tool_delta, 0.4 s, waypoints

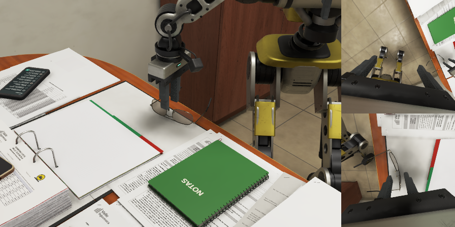R -1 528 819, 0 100 1, -57 0 -82, 32. L 372 282 762, 0 100 0, -100 0 7, 110. Camera 1337, 0 57 82, 100 0 0

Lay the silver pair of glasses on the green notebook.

R499499538500500500496 L500500500
